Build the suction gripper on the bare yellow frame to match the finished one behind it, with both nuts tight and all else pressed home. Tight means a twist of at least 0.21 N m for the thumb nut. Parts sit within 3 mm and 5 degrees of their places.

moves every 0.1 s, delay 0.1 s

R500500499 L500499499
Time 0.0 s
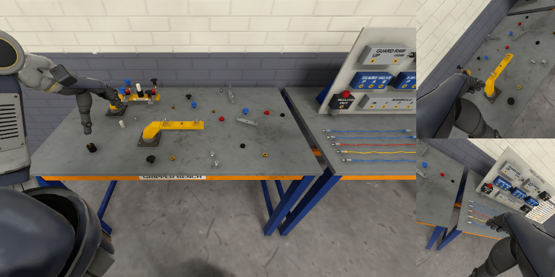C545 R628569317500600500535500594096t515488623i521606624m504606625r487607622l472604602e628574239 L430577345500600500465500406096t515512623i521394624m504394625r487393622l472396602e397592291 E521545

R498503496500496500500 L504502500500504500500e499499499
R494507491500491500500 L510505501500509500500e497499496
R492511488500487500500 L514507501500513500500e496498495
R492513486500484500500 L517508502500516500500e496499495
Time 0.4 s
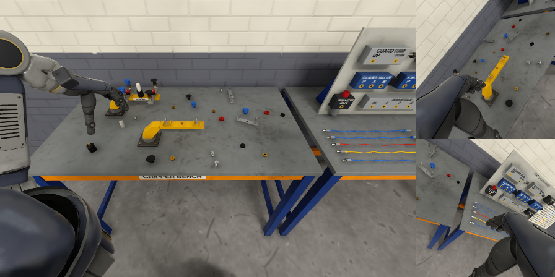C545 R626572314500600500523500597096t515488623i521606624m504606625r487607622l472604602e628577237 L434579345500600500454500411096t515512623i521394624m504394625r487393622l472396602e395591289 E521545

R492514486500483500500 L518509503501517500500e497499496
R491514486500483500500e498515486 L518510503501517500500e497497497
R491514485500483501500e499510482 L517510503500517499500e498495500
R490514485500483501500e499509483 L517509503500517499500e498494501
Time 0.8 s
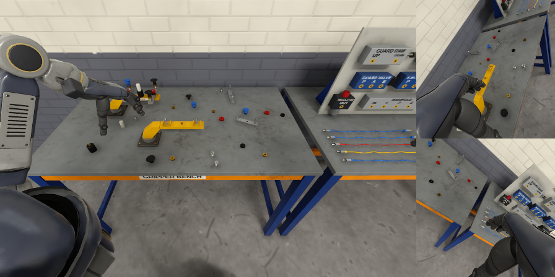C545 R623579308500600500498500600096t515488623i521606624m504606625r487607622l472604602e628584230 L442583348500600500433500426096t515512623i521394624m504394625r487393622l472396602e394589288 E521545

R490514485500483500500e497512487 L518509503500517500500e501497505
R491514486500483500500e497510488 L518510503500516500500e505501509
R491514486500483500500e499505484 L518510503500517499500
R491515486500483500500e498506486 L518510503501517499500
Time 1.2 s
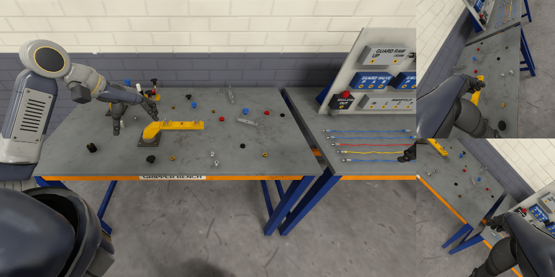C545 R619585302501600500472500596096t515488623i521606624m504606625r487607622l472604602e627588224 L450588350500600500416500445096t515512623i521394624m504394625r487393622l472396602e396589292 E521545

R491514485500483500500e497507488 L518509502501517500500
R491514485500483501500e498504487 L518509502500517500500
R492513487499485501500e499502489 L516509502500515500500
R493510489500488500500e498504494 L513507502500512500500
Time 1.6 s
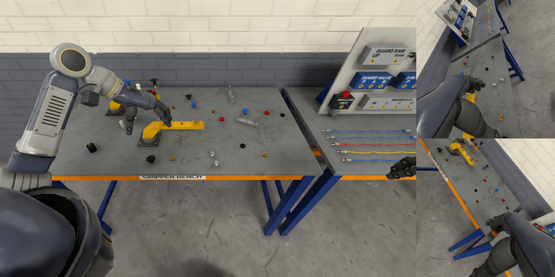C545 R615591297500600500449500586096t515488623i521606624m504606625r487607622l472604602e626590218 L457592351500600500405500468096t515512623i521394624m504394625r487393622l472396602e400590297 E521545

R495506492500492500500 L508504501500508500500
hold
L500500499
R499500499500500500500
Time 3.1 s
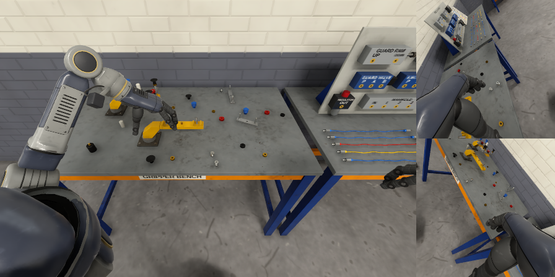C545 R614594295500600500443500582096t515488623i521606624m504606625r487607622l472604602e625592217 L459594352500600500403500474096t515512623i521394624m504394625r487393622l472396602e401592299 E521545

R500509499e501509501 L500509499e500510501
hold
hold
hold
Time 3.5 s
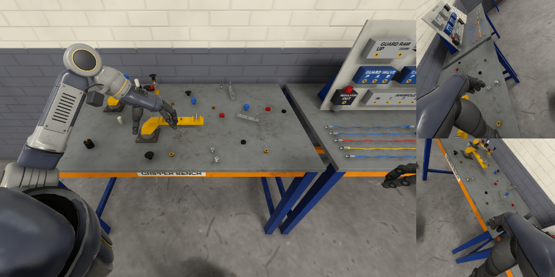C545 R614593295500600500443500582096t515488623i521606624m504606625r487607622l472604602e626591217 L459593351500600500403500474096t515512623i521394624m504394625r487393622l472396602e401590299 E521545

R499500499
hold
B502500501
B506501503
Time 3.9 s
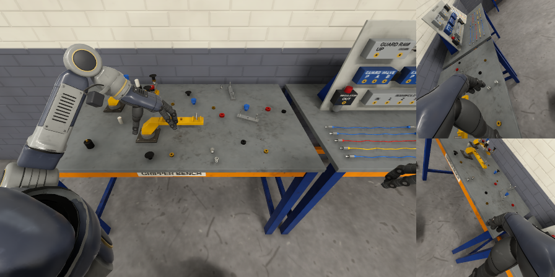C545 R614593295500600500443500582096t515488623i521606624m504606625r487607622l472604602e626591217 L459593352500600500403500474096t515512623i521394624m504394625r487393622l472396602e401590299 E521545

B513502506
B520503510
B527504513
B533506516
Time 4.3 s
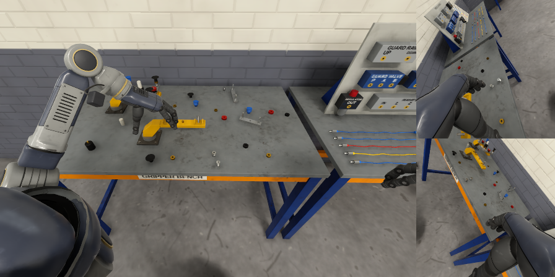C545 R614593295500600500443500582096t515488623i521606624m504606625r487607622l472604602e626591218 L460593352500600500403500474096t515512623i521394624m504394625r487393622l472396602e401590300 E521545

B538507518
B543508521
B548508524
B552509526
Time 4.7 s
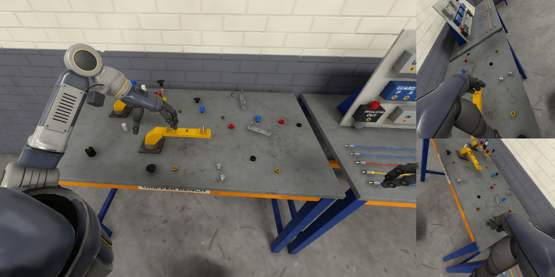C545 R614593295500600500443500582096t515488623i521606624m504606625r487607622l472604602e626591218 L460593352500600500403500474096t515512623i521394624m504394625r487393622l472396602e401590300 E521545

B555509527
B558510527
B559511528
B560511529
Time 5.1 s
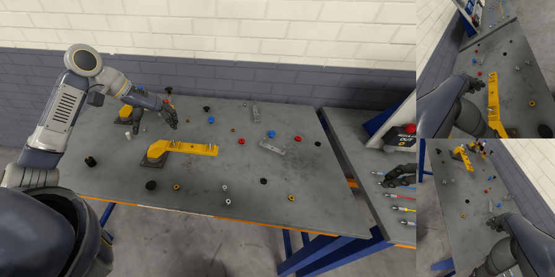C545 R614593295500600500443500582096t515488623i521606624m504606625r487607622l472604602e625591217 L459593352500600500403500474096t515512623i521394624m504394625r487393622l472396602e401590299 E521545

B560510530
B559510529
B557510528
B555510527
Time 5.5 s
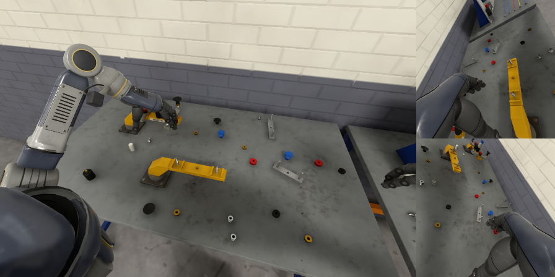C545 R614593295500600500443500582096t515488623i521606624m504606625r487607622l472604602e625591212 L459593351500600500403500474096t515512623i521394624m504394625r487393622l472396602e401590297 E521545

B552509526
B548509523
B543508521
B538506519
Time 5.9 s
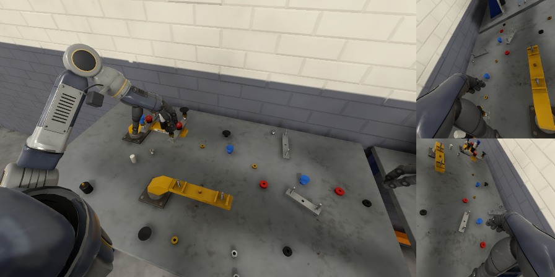C545 R614593294500600500443500582096t515488623i521606624m504606625r487607622l472604602e625591213 L459593351500600500403500474096t515512623i521394624m504394625r487393622l472396602e401590297 E521545

B533505516
B527504513
B520503510
B513502506
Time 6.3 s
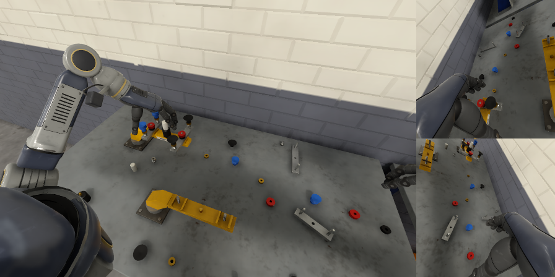C545 R614593294500600500443500582096t515488623i521606624m504606625r487607622l472604602e625591215 L459593351500600500403500474096t515512623i521394624m504394625r487393622l472396602e401590297 E521545

B506501503
hold
hold
hold
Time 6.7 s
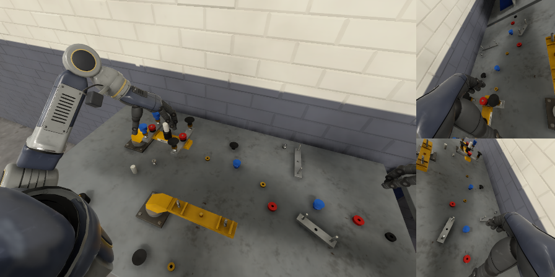C545 R614593294500600500443500582096t515488623i521606624m504606625r487607622l472604602e626591217 L459593351500600500403500474096t515512623i521394624m504394625r487393622l472396602e401590299 E521545

hold
hold
hold
hold
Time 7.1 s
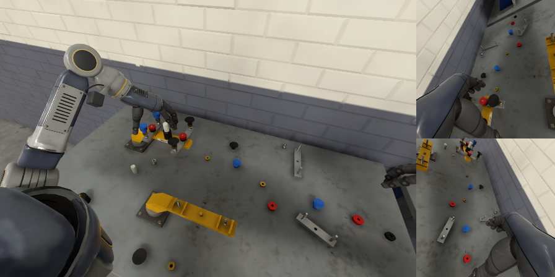C545 R614593295500600500443500582096t515488623i521606624m504606625r487607622l472604602e626591217 L459593352500600500403500474096t515512623i521394624m504394625r487393622l472396602e401590299 E521545

hold
E496503
E477517
E449536
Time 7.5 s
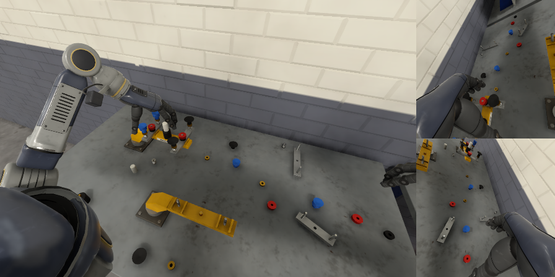C546 R613593296500600500442500582096t515488623i521606624m504606625r487607622l472604602e626591219 L458593351500600500404500473096t515512623i521394624m504394625r487393622l472396602e400590298 E521545

E426553
E422555
E441542
hold
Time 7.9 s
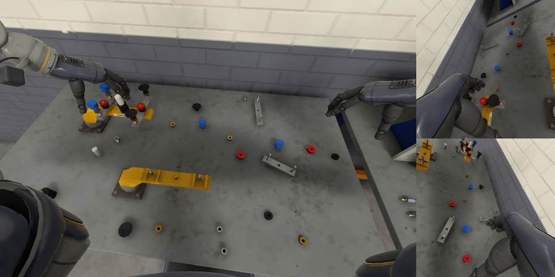C558 R587588330500600500420500560096t515488623i521606624m504606625r487607622l472604602e623586260 L422588334500600500417500445096t515512623i521394624m504394625r487393622l472396602e384586266 E503558

hold
hold
hold
hold
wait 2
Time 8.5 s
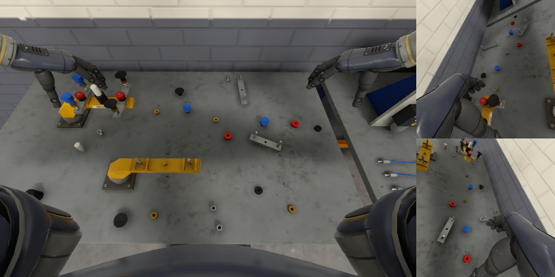C560 R582588334500600500417500556096t515488623i521606624m504606625r487607622l472604602e621586266 L418588331500600500419500441096t515512623i521394624m504394625r487393622l472396602e382585261 E500560

hold
Li501500500r500513502l500503502
Li502500500m501500500r501546492l502524507
Li502500500m502500500r502561468l506556494
Lr502550450l507561465
Lr501520456l504538454
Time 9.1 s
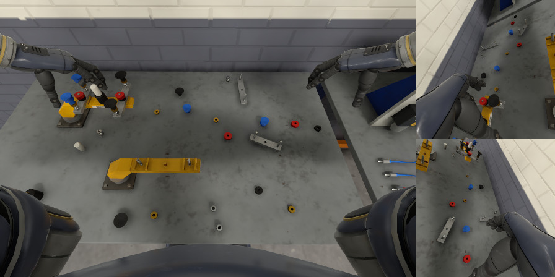C560 R582588334500600500417500556096t515488623i521606624m504606625r487607622l472604602e621586266 L418588331500600500419500441096t515512623i523394624m506394625r489456592l477451596e382585260 E500560

Lr501504475l501510464
Ll500500488
Ll501500498
Lr500500498l501500498
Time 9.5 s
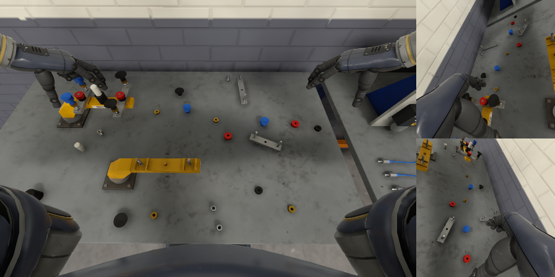C560 R582588334500600500417500556096t515488623i521606624m504606625r487607622l472604602e621586266 L418588331500600500419500441096t515512623i523394624m506394625r490460567l479462562e382585260 E500560

Ri501500500r500487501l500497502 Ll501500498
Ri502500500m501500500r500460494l502476507
Ri502500500m502500500r502439468l506444494 Ll500499499
Rr503449451l507439465
Rr502475453l504462454
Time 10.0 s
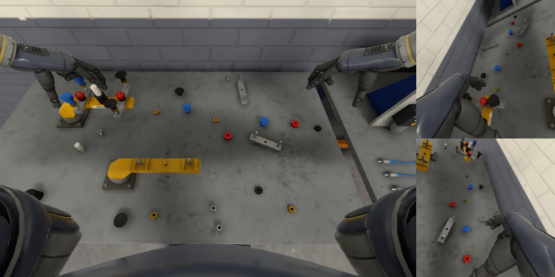C560 R582588334500600500417500556096t515488623i523606624m506606625r489545593l477549596e621586266 L418588331500600500419500441096t515512623i523394624m506394625r490460566l479461560e382585260 E500560

Rr501495474l501490464
Rl500501488
Rt500501501i501497501m500498500r500500497l501501495
R496500498500495500500t500510501i501487501m500490500e501496502
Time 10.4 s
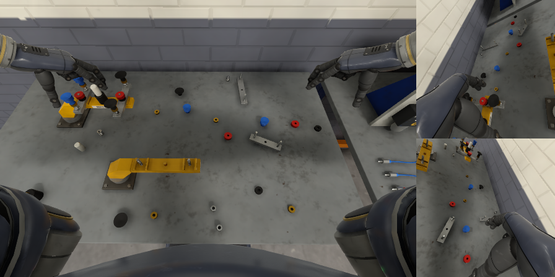C560 R582588334500600500417500556096t515488623i523605624m506606625r490540567l478539562e621586266 L418588331500600500419500441096t515512623i523394624m506394625r490460566l479461560e382585261 E500560

R490500498500489500500t500511501i500485501m500488500e504490501
R486503497500485500500t500515501i500488500m500488500e502491505
R484507496500483500500t500513500i500490500m500488500e498499509
R483510496500481500500t500513500i500489500m500488500e498498509
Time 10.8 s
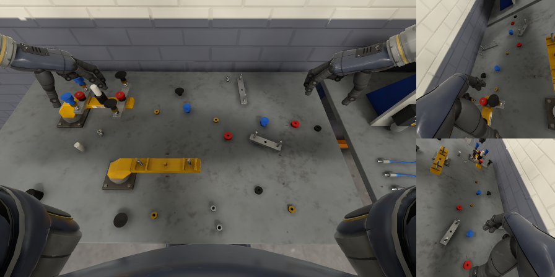C560 R577589333500600500407500538071t515504624i524588626m506591625r490540566l479539560e622583268 L418588331500600500419500441096t515512623i523394624m506394625r490460566l479461560e382585261 E500560

R483511496500481500500t500513500i500489500m500488500e500494506
R484511495500482500500t500502500i500501500m500499500e498496509
R484511495500482500500t500510499i500497499m500496499r500501499l500500498e495501512
R483511496500481501500t500502500i500497500m501495500r500501500l500500499e497497511
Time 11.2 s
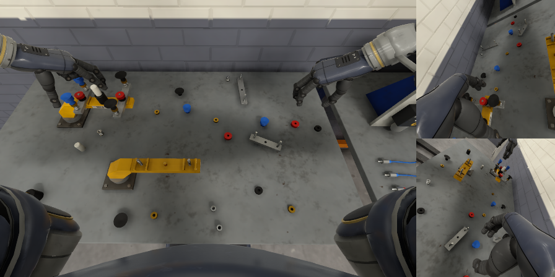C560 R569595332501600500401501510053t515514624i524582626m506583625r490540566l479539560e621582272 L418588331500600500419500441096t515512623i523394624m506394625r490460566l479461560e382585260 E500560

R484512496500482501500t500503500m500495500e499492510
R485513496500482500500t500502500i500499500m500499500e497496511
R486513496500482500500t501514498i499494499m500495499r500500498l500500499e495497513
R487515497500481500500t500501500i500498500m500499500r500499500l500500501e496493513
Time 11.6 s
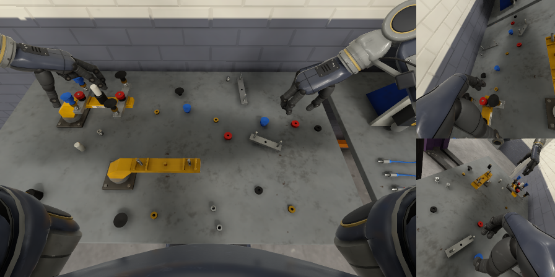C560 R563600330500600500402500482041t515521624i524576625m506577625r490541565l478539559e619580277 L418588331500600500419500441096t515512623i523394624m506394625r490460566l479461560e382585260 E500560

R488516497500481500500t500497500i500501500r500500501e496495512
R490517497500482500500i501503501e496494512
R491518497500482500500e496492512
R492518497500482500500e493496514
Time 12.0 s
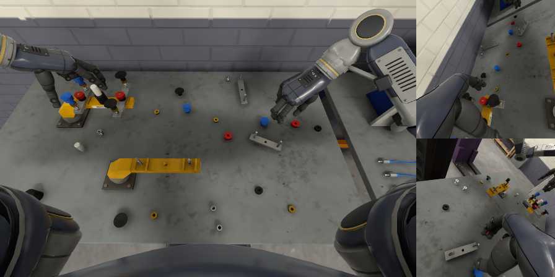C560 R558608329500600500410500455044t515518624i524577626m506577625r490540566l478539560e618576282 L418588331500600500419500441096t515512623i523394624m506394625r490460566l479461560e382585260 E500560

R493518498500482500500e492497515
R494518498500481500500e493494514
R495519498501481500500e492493515
R496519498501482501500e492496513
